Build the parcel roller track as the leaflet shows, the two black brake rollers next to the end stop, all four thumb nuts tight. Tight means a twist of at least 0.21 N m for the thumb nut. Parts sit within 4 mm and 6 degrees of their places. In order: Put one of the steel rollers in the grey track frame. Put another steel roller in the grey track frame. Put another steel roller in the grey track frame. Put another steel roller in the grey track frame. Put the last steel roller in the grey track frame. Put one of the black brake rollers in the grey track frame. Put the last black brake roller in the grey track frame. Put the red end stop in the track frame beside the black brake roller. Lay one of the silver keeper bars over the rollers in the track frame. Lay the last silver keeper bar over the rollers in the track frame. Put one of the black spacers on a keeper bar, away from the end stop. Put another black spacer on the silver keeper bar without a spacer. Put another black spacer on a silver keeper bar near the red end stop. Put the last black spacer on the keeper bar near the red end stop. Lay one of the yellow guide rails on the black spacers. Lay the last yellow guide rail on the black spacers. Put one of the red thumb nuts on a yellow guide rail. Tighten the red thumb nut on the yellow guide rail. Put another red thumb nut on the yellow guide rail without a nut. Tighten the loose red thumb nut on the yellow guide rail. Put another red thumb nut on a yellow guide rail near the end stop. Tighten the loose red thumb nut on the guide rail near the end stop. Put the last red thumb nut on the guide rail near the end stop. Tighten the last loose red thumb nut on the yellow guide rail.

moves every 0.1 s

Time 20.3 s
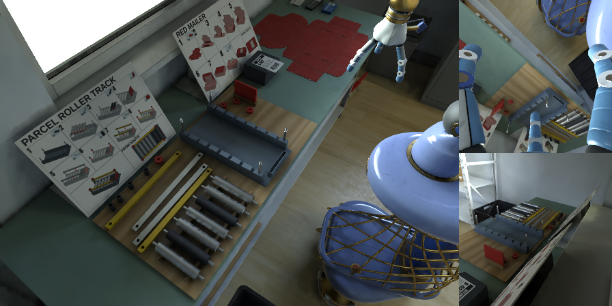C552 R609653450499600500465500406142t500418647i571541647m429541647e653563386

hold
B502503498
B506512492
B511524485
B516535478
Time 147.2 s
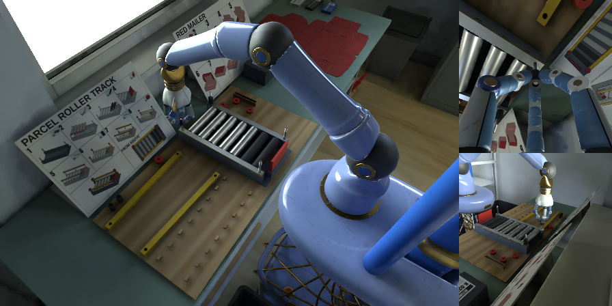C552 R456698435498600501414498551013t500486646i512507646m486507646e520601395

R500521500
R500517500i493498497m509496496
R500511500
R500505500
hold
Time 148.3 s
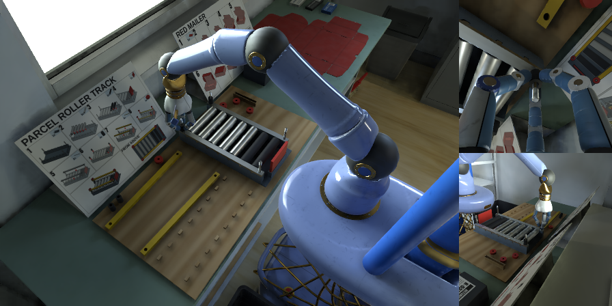C552 R456705435498600501414498551015t500485646i513507646m485508647e518604397

Rt500497500i502502500m498501500
Rt500494500i505504500m495503500
Rt500493500i507504500m495503500
Rm496503500
hold
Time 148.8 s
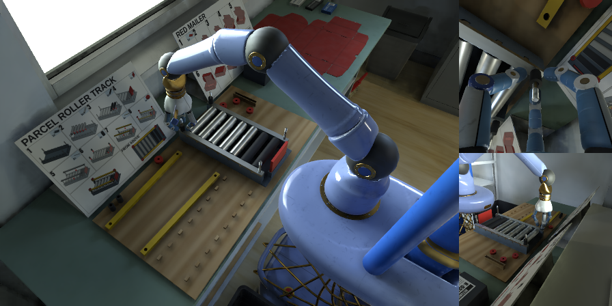C552 R456705435498600501414498551029t500477646i519511646m480511647e518604397

hold
Rt500499501
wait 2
R500488500
R500476500
R498468496
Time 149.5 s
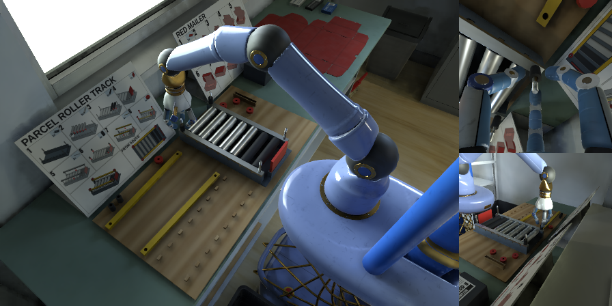C552 R456700435498600501414498551032t500476647i521512646m479512647e519602396

R493468489
R482476475500501500500
R472487461500503500500
R467496453499508500500
R466501452498513501500
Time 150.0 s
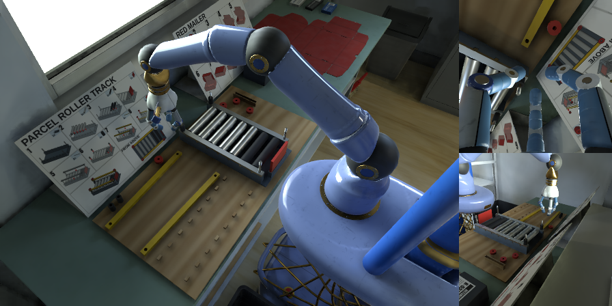C552 R445690420498600501417498555032t500476647i521512646m479512647e516600387

R467504453497518502500
R467505453497520503500
R468508453497521503500
R467510453496523503500
R467513455496524502500
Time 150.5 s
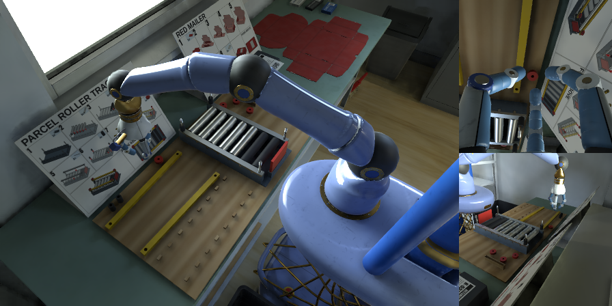C552 R428693394494600496443500582032t500476647i521512646m479512647e507609376

R468516456496524502500
R470521458495524502500
R472525462495522502500
R480526474497516502500
R488524485498510502500
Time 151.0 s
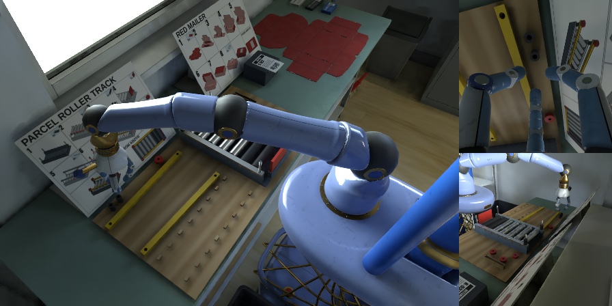C552 R413705374491599492478506597032t500476647i521512646m479512647e498627367

R494514494
R498505499
hold
hold
R499508500500501500500
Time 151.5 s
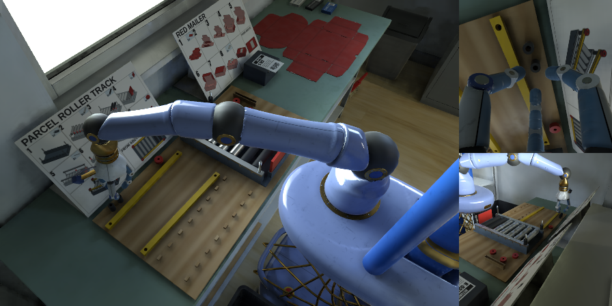C552 R412708372489599491482507598032t500476647i521512646m479512647e497630367

R498516499
R498520499
R498519499
R499516499
R499510499
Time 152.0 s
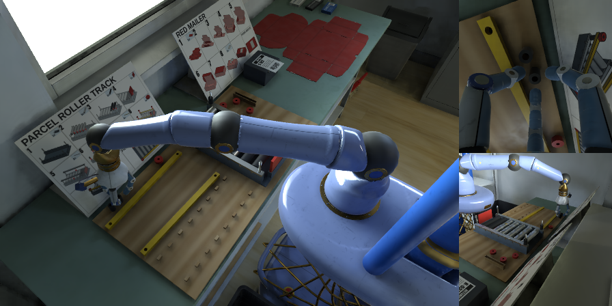C552 R411717372489599491483507598032t500476647i521512646m479512647e496637367

R500505499
hold
hold
hold
Rt500506500i496498500m504497500
hold
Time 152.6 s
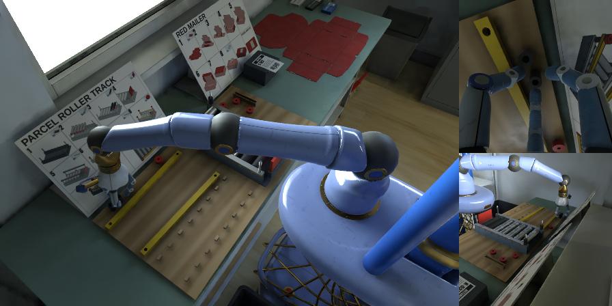C552 R411719372489599491483507598030t500477647i520512646m480512647e496638367

Rt500506500m504497500
Rt500505500i496498500m505498500
Ri496498500m505498500
Ri496498500
Rt500504499i497498499m504498499
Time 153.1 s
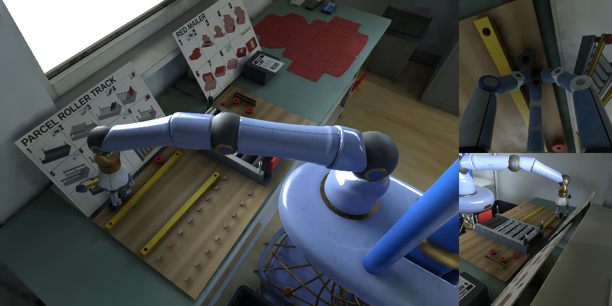C552 R411719372489599491483507598016t500485647i514509647m486508647e496638367

Rt500507497i494496497m507496496
R501494501i493496496
R503484502t500504498i495497497m505497497
R507478503i496498498m503498498
R511476503i497498498
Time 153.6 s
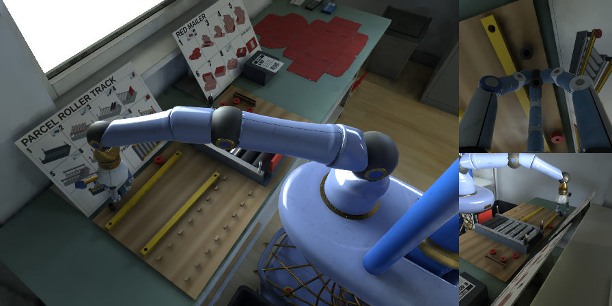C552 R412713372489599491483507598013t500486646i514508646m488508646e497631367

R511482503i496498498
R506491502i495497498m505497498
Rt500504498i494496497m506497497
R500500500
hold
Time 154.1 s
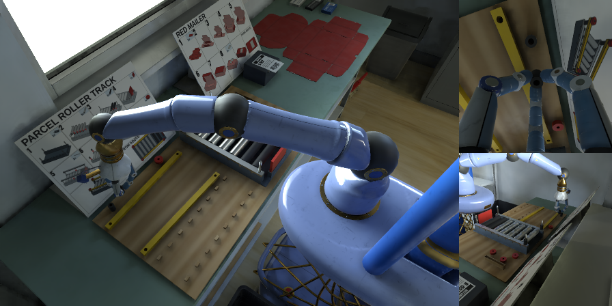C552 R415709373489599491483507598013t500487646i514508646m488508646e499624367

R505494500
R512483502t500505498i493497497
R525474505
R539471507
R549472508500499499500i493496497
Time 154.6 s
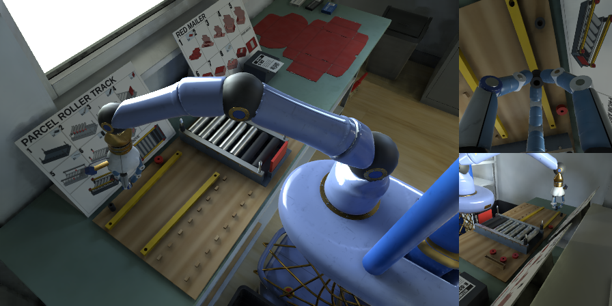C552 R424700375489599491483506598013t500487646i514508646m488508646e506607367

R555476509500497499500
R556480509500495499500
R557483509501493498500t500504498i494497497
R558485509501491498500
R558487510501489498500i495497497m505498498
